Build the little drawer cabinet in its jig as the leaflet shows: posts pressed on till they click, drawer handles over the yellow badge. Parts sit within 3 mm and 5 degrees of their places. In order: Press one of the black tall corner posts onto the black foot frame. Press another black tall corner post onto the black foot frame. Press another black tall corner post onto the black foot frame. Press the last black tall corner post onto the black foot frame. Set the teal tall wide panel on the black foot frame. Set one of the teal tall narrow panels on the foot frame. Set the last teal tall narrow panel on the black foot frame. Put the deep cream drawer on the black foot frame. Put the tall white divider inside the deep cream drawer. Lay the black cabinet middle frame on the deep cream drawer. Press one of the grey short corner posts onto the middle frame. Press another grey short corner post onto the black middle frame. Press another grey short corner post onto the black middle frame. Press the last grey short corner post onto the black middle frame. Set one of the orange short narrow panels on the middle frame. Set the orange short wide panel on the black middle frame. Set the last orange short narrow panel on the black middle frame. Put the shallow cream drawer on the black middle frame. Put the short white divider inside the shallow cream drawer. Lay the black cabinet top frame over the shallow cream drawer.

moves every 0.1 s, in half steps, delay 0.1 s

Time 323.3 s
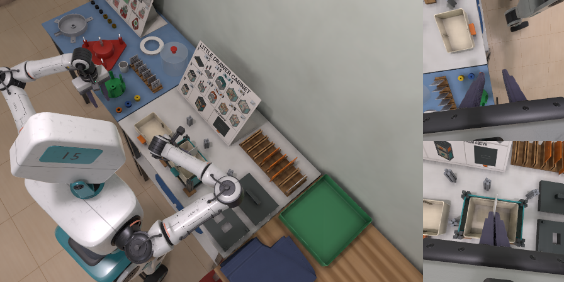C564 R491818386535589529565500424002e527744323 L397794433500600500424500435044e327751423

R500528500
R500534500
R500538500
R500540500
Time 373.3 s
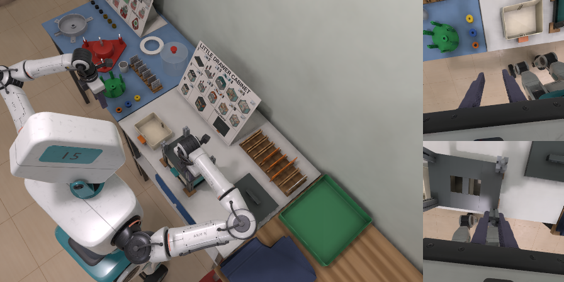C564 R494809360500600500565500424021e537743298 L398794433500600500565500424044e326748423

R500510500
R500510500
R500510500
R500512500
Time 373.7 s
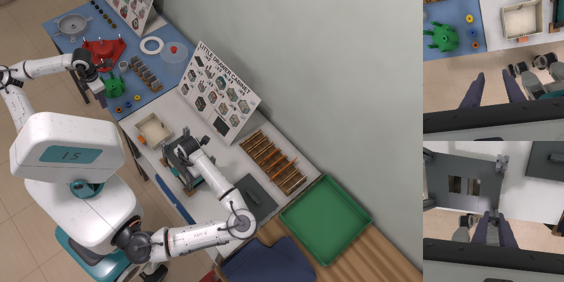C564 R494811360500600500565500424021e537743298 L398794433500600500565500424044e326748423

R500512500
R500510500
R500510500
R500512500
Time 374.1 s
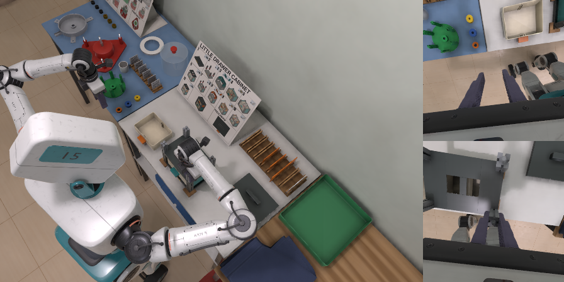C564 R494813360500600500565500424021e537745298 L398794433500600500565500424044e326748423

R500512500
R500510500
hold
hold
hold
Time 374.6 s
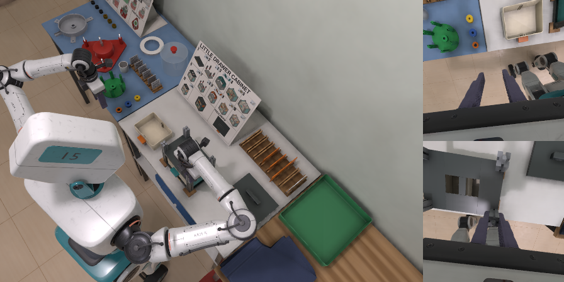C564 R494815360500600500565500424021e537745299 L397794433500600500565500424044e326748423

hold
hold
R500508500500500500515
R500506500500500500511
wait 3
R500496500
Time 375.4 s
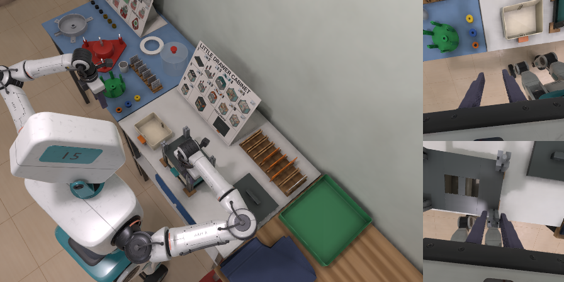C564 R494815360500600500565500424032e537746299 L398795433500600500565500424044e326748423

R500486500
R500470500
R502446500
R504430502
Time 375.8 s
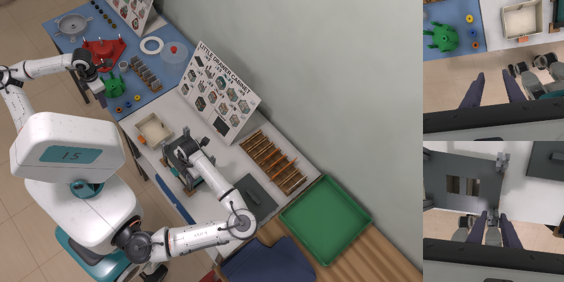C564 R494812360500600500565500424032e537744298 L398794433500600500565500424044e326748423

R521436506502500498500
R542456514504500496500
R573484525505500493500e500496484
R600506535507500489500e504506482
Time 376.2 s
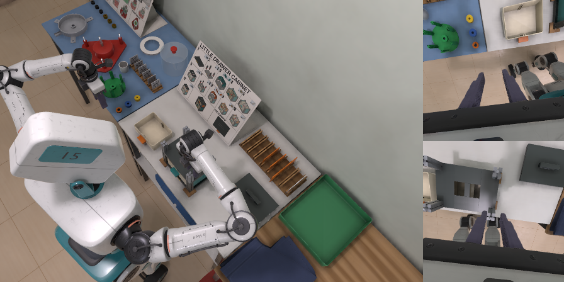C564 R501799362502600503565500424032e536740295 L397794433500600500565500424044e326748423

R614520539509500487500
R621526543511500487500
R623530542513500487500
R623530542513500485500
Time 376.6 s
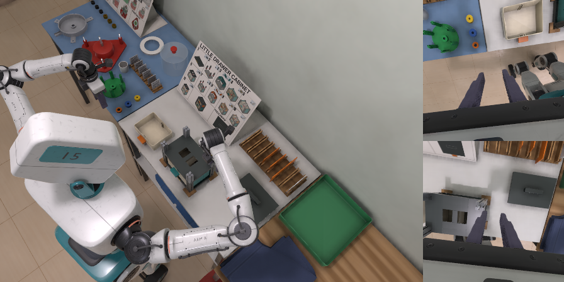C564 R526803371511599509565500424032e538744292 L398794433500600500565500424044e326748423

R623530542513500485500
R623530542513500485500e503516506
R623530542511500485500
R623530542511500485500
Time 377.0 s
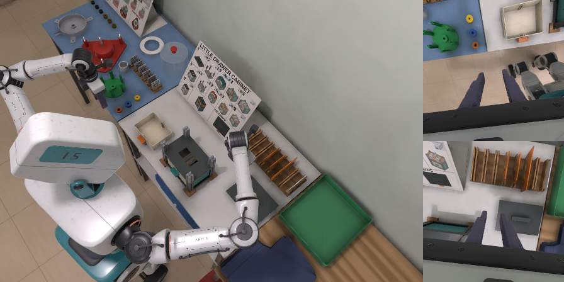C564 R550808379519597516564500423032e539747293 L398794433500600500565500424044e326748423

R623530542513500485500
R621530543513500485500
R614538541513500487500
R602546538511500487500
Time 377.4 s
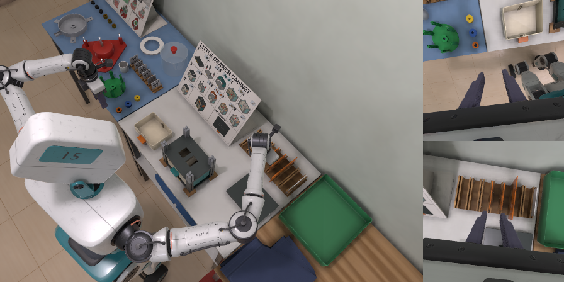C564 R577815388528593523564500423032e538753299 L398794433500600500565500424044e326748423

R573556527509500489500
R544562518
R521550510504500496500
R505534506
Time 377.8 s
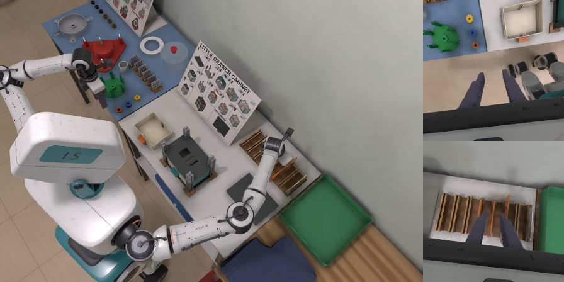C564 R593827394533590528564500423032e536760308 L398794433500600500565500424044e326748423

R498518502
hold
hold
hold
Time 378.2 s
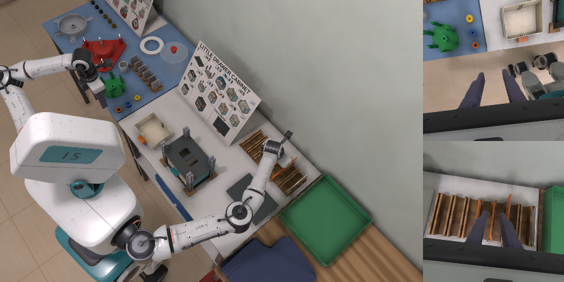C564 R594831394535589529564500423032e536763308 L398794433500600500565500424044e326748423

hold
R500508498
R500516498
R500526500
R498534500
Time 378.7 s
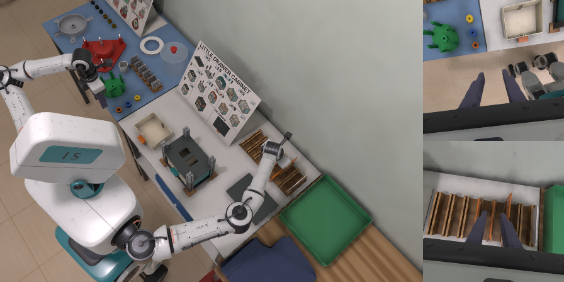C564 R594834394535589529564500423032e536764308 L398794433500600500565500424044e326748423

R500538500500498498500
R500536500
R500528500500500500500
R500518500
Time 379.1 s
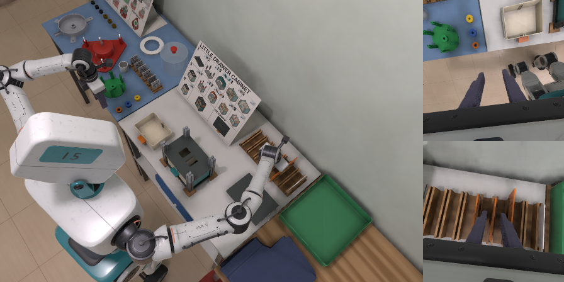C564 R594841394535589529565500424032e536767309 L398794433500600500565500424044e326748423

hold
R500502500
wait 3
R500500500500500500468
hold
hold
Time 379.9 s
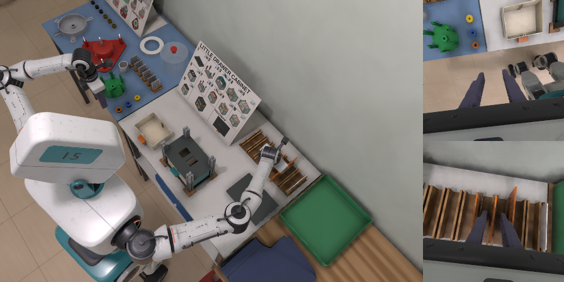C564 R594843394535589529565500424032e536768309 L398794433500600500565500424044e326748423

hold
hold
hold
hold
hold
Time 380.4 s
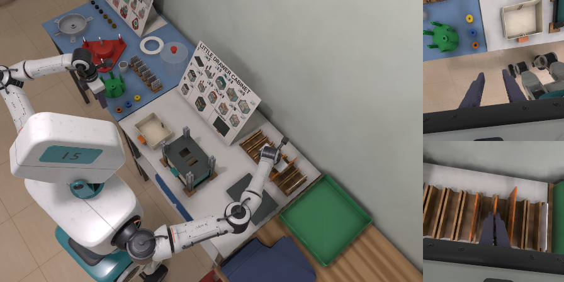C564 R594843394535589529565500424003e535768309 L398794433500600500565500424044e326748423

R500484500
R500466500
R498440500
R492422497e509456485
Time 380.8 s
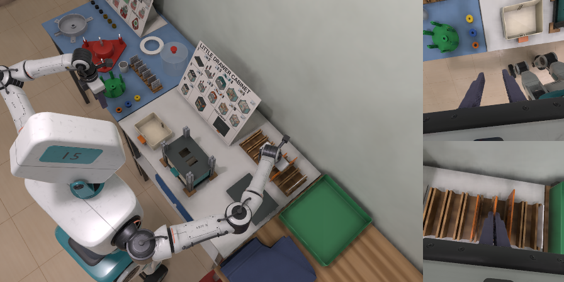C564 R594838394535589529565500424003e536767309 L398794433500600500565500424044e326748423

R467416489
R436420482
R411430476
R395440472
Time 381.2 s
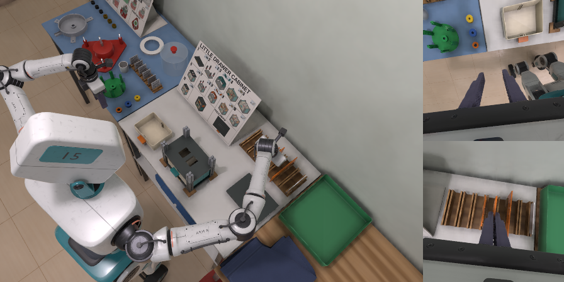C564 R581818391536589530565500424003e539755298 L398794433500600500565500424044e326748423

R386446469
R384446469
R385448471
R386448469e496468482
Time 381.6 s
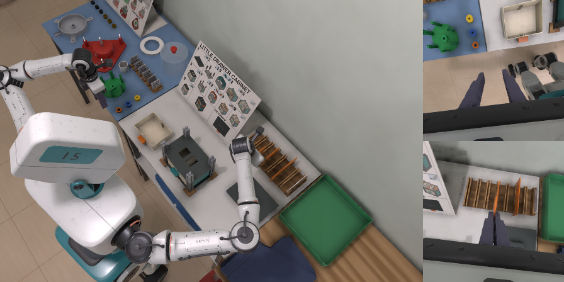C564 R556806384536588530565500424003e539749289 L398794433500600500565500424044e326748423

R386446469e493462491
R384446469
R383448471
R385448471
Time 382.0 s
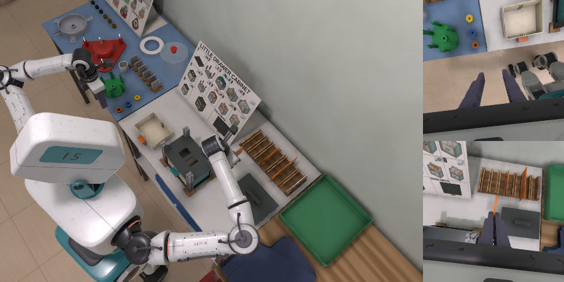C564 R534795378536589530565500424003e538743288 L398795433500600500565500424044e326748423

R393456472
R403468473
R422490479e486470525
R443514487
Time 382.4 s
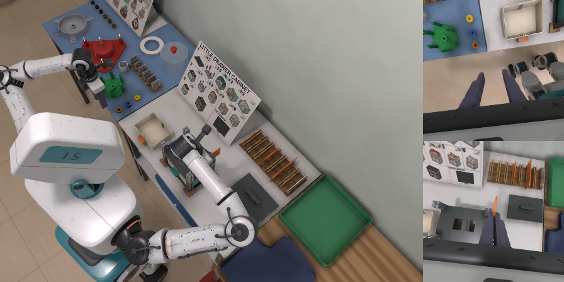C564 R512787372536589530565500424003e535735292 L398794433500600500565500424044e326748423

R469528495 L500500500
R490528499
R498516500
hold
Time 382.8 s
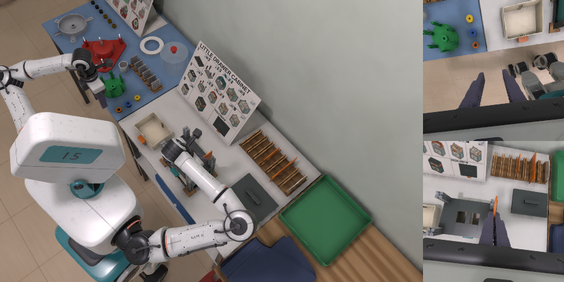C564 R506792370535589529565500424003e534734296 L398794433500600500565500424044e326748423

hold
hold
R500500500
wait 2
R500502500
R500504500502500500500
R500506500
R500508500
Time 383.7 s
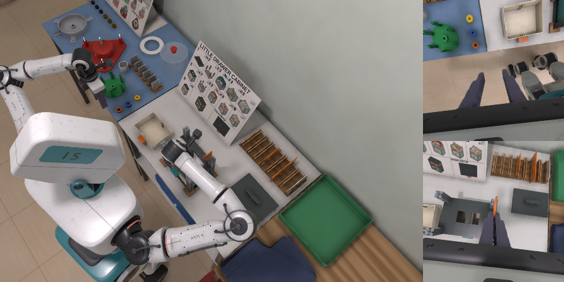C564 R506792370535589530565500424003e535734296 L397794433500600500565500424044e326748423

R498508500
R498508500
R500510500
R500510500
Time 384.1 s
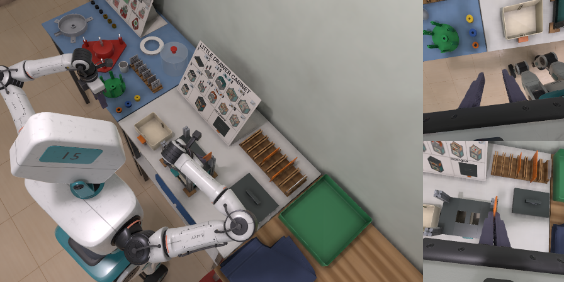C564 R506794370535589530565500424003e535735296 L397794433500600500565500424044e326748423

R500510500
R500510500
R500510500
R500508500
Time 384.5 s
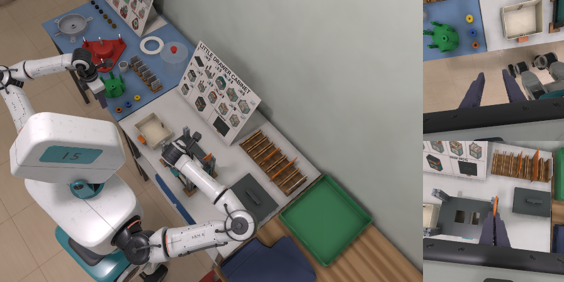C564 R506797370535589530565500424003e535736296 L397794433500600500565500424044e326748423

R500508500
R500510500
R500510500
R500510500
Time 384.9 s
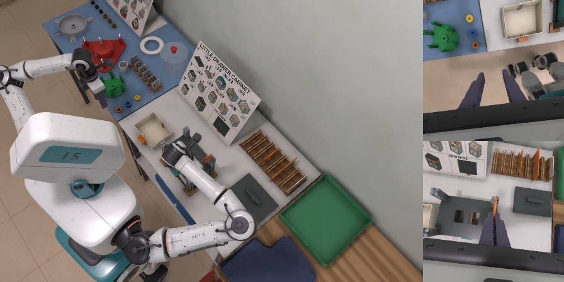C564 R506799370535589530565500424003e535737297 L397794433500600500565500424044e326748423

R500508500
hold
hold
hold
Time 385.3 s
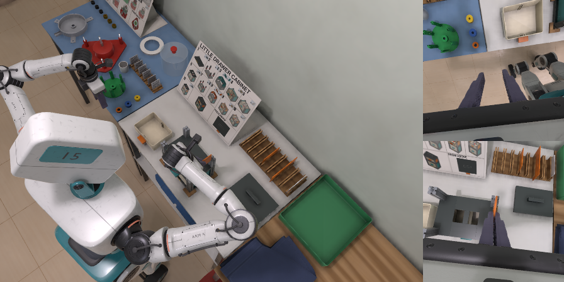C564 R506800370535589530565500424003e536738297 L398794433500600500565500424044e326748423

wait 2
R500504500
R500512500
R500520500
R500526500
R500532500
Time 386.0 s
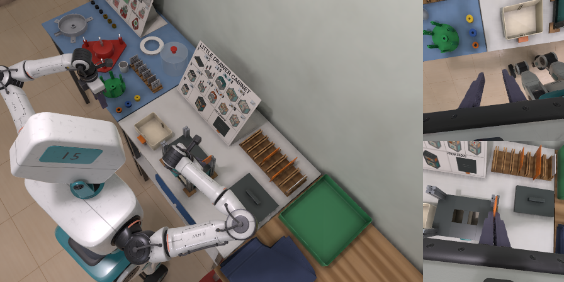C564 R506803370535589530565500424003e536740298 L398794433500600500565500424044e326748423

R500534500
R500532500
R500528500e500506504
R500520500
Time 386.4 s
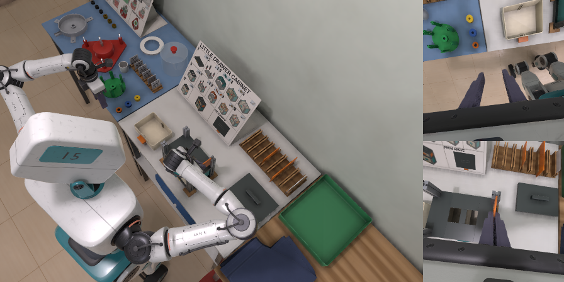C564 R506811370535589530565500424003e537743299 L398794433500600500565500424044e326748423

R500512500
R500508500
R500506500
hold
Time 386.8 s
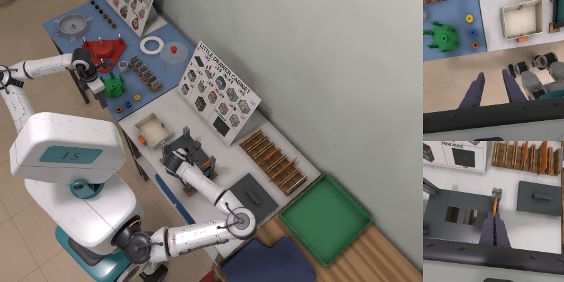C564 R506813370535589530565500424003e537744299 L398794433500600500565500424044e326748423

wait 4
R500502500500500500529
R500500500
hold
hold
hold
